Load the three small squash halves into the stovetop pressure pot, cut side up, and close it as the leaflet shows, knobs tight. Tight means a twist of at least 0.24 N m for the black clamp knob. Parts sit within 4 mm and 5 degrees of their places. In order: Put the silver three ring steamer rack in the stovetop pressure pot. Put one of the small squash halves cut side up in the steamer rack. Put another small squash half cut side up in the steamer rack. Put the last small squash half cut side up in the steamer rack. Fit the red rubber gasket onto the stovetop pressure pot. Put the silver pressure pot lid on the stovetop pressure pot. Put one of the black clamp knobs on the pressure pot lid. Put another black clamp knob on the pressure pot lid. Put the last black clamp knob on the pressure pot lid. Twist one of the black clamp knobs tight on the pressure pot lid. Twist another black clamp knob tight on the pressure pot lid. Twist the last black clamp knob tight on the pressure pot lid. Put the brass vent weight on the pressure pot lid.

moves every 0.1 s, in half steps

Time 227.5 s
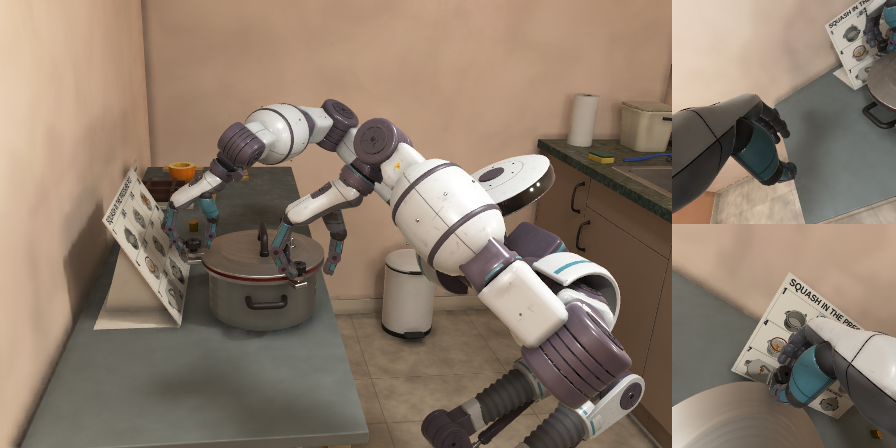C521 R422646613501600502401501483039t521528653i533588654m509587654e500599720 L493620526500600500598501519047t522476653i534409655m509409654e590623460

R501500502496408500500e490578558
R499500503496410500500
R496502502497412499500
R498500501497414499500
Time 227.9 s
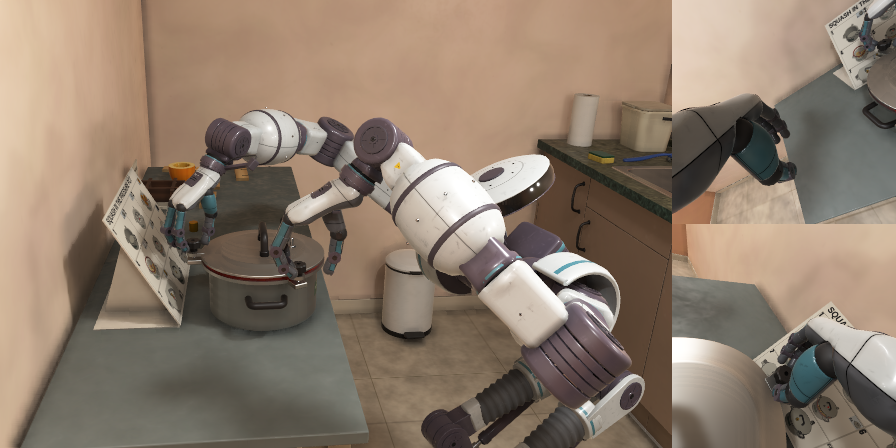C521 R422646613499600501433501426039t521528653i533588654m509587654e497612728 L493620526500600500598501519047t522476653i534409655m509409654e590623460

R498500501496416497500t500501500
R498500501498412496500t500504500i500497500m500497500
R497500499499408498500t500508500i500493500m500493500e454532455
R499500498499426498500t500510500i500490500m500490500
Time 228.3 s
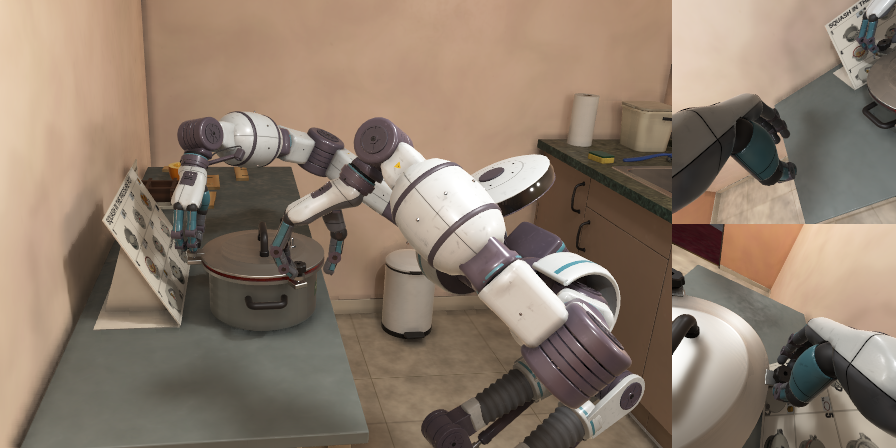C521 R422645613499600501490501401033t522531653i533585654m509585654e490619723 L493620526499600499598501519047t522476653i534409655m509409654e590623460

R500502500499464498500t500507500i500489500m500490500
R502500499499510498500t500505498i500500499m500501499
R501500502501556497500t500515495i499498498m500499497
R501502502499582498500t502524492i498495497m500495496
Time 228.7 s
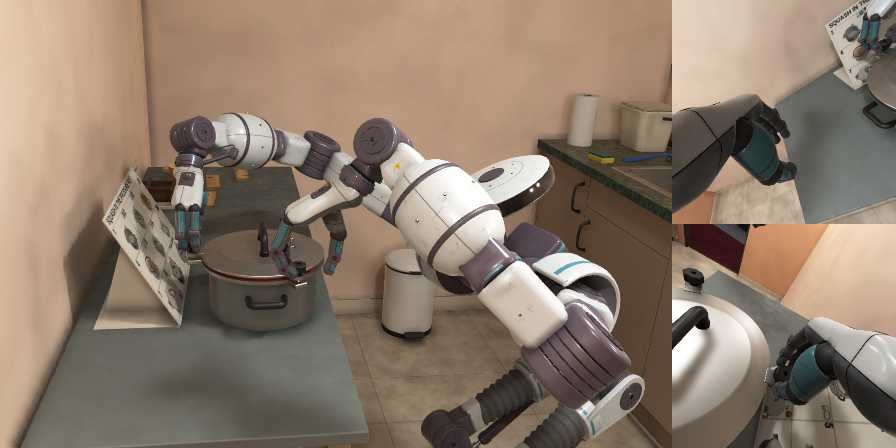C521 R422646614500600501488501401028t521534653i534581654m509581654e490619723 L493620526500600500598500519047t522476653i534409655m509409654e590623460

R501500497498588501500t503521494i498492498m500492497
R501498497499586503500t503521494i499490497m500491497e536466525
R500498496501584502500
R500498496501586502500
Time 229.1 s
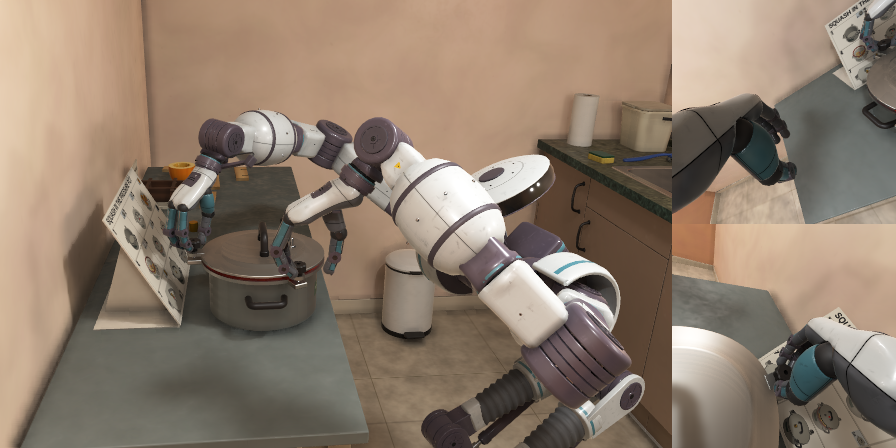C521 R422646614501600500432501427025t521535652i534581654m509580653e498612728 L493620526500600500598500519047t522476653i534409655m509409654e590623460

R500498496501586502500i498491498e518444478
R501498497501588502500
R500498496501590502500
R498498496503596501500e501426424
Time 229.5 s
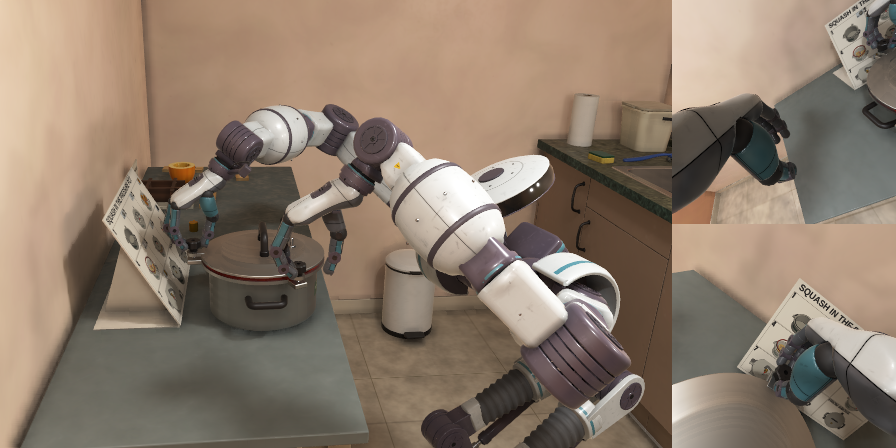C521 R422646614501600499402501482025t521535653i534581654m509580653e501599722 L493620526500600500598500519047t522476653i534409655m509409654e590623460

R499498498503600501500
R499498498503602501500e491432393
R498498496504604500500t503514496i499494498m500495498e472462391
R499498498504604500500t501503500i500498500m500499500
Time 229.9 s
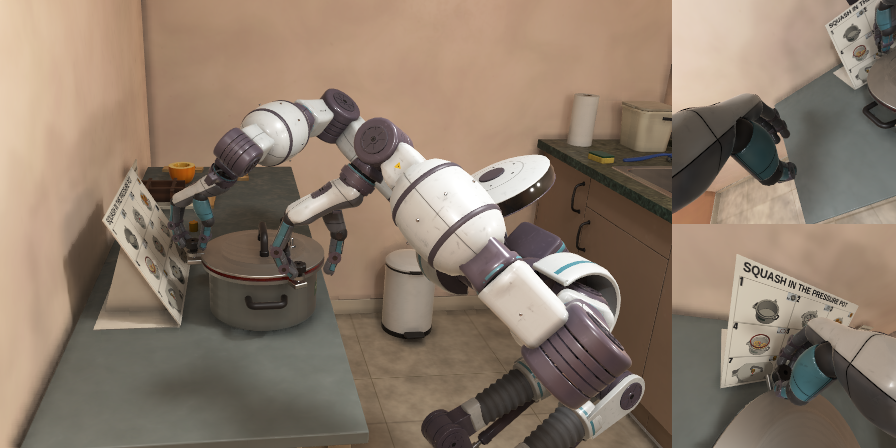C521 R422646614500600498415501553026t521535653i534581654m509581653e499588702 L493620526500600500598501519047t522476653i534409655m509409654e590623460

R499498498504590500500t500499500i500501500m500501500e474482399
R501498497504554500500
Rt501500500i500501500m500501500
Rt501499500i500501500m500501500
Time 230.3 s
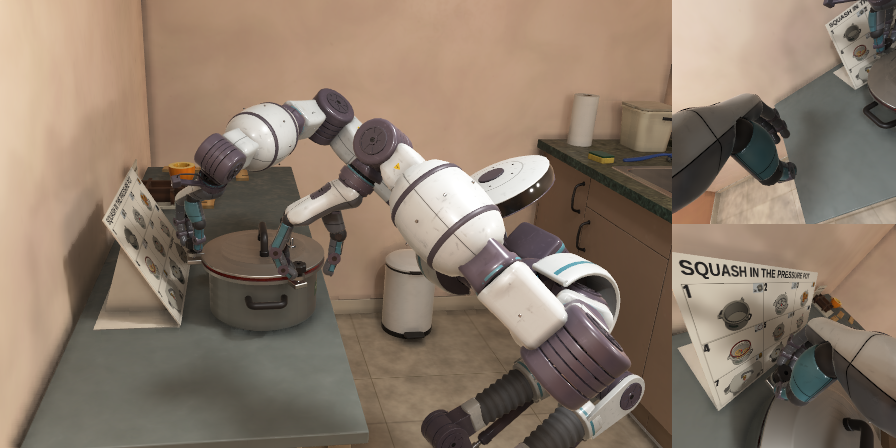C521 R422646613500600499445500584029t520533653i534583654m509582654e496585689 L493621526500600500598500519047t522476653i534409655m509409654e590623460

Rt501497500i500504500m500503500
Rt500496500
hold
Rt500498500m500502500
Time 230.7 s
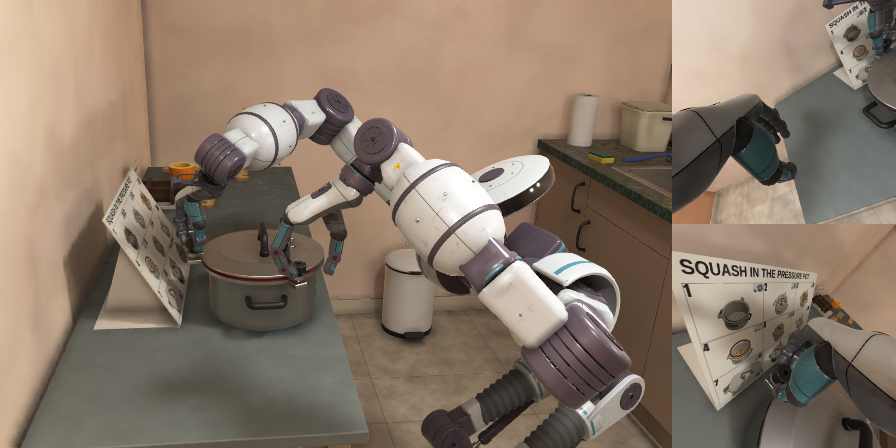C521 R422646613500600500445500583036t521529653i534586654m509585654e496585689 L493620526500600500598500519047t522476653i534409655m509409654e590623460

R500500500499470498500i500501500
R500500500499430498500m500502501
R502498504500406500500
R502498504498398501500
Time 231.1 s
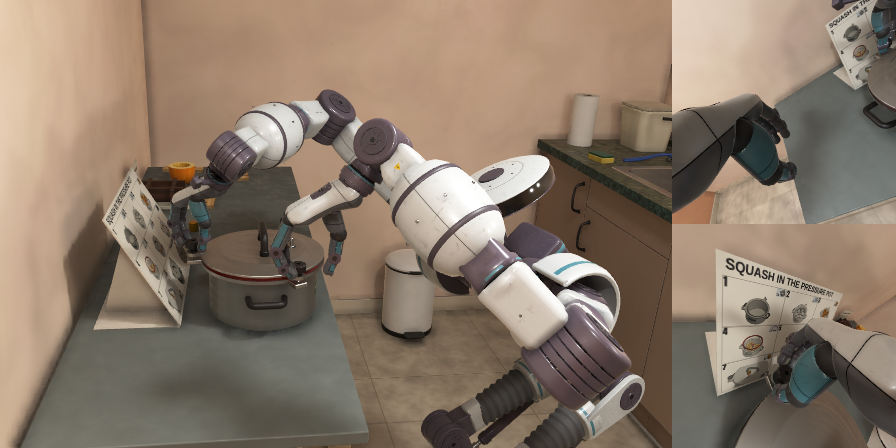C521 R422646613501600501416500554038t521529653i534587654m509587654e498588701 L493620526500600500598500519047t522476653i534409655m509409654e590623460

R501500502497396499500
R500502500497396499500e506576606
R500502500496400500500
R499500503496404500500
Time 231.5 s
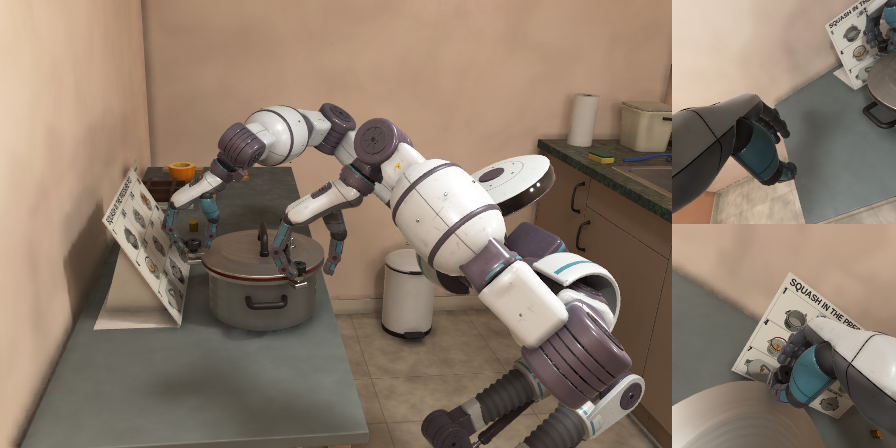C521 R422646613501600502400501491038t521529653i534587654m509588655e499602721 L493620526499600500598501519047t522476653i534409655m509409654e590623460

R499498503496408500500
R498500501496410500500e489564536
R498500501496414500500
R498500501496414497500
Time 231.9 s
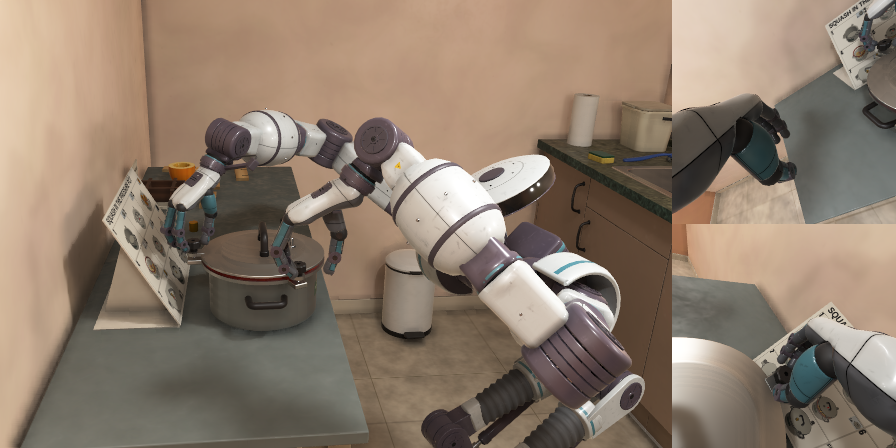C521 R422646613499600501432501426038t521529653i534587654m509588655e497614728 L493620526499600500598501519047t522476653i534409655m509409654e590623460

R498500501496414497500m500499500
R499500498499412498500t501504500i500496500m500496500e463538473
R500500500499410498500t501507500i500493500m500492500
R499502498498428496500t500510500i500490500m500490500
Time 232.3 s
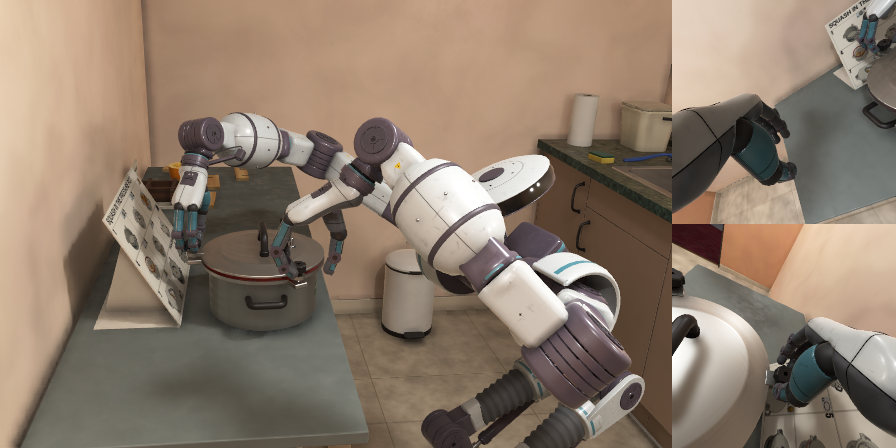C521 R422646614499600501490501401032t521532653i534584654m509584655e490621723 L493620526500600499598501519047t522476653i534409655m509409654e590623460

R497502499498462496500t500503501i500490500m500495500
R499500498499508498500t499497500i500495500m500501500
R500502500502556499500t500509498i499498499m500496498
R501502502500582500500t501519495i498496498m500492497
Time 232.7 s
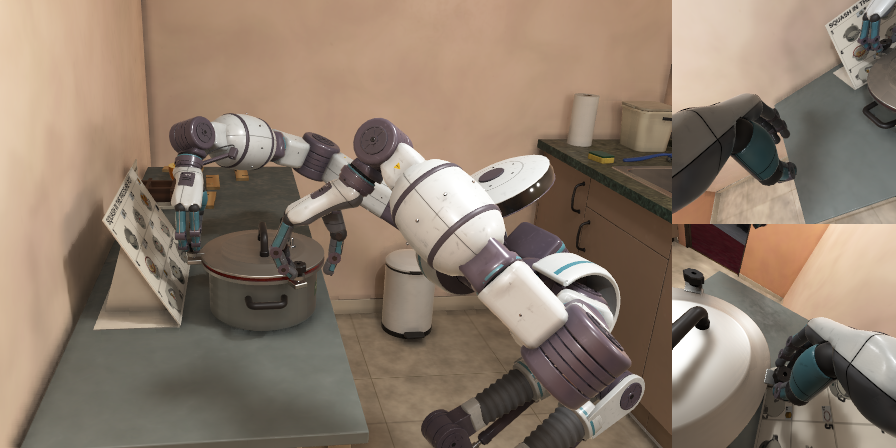C521 R422646613500600500496500400029t521530654i535578655m509581655e490620723 L493621526500600500598500519047t522476653i534409655m509409654e590623460

R501500502498588501500t503526492i498492496m499488495e539478539
R502500499498588501500i498491497
R501500497501586502500t503524493i498489497m499487495
R501498497501586502500
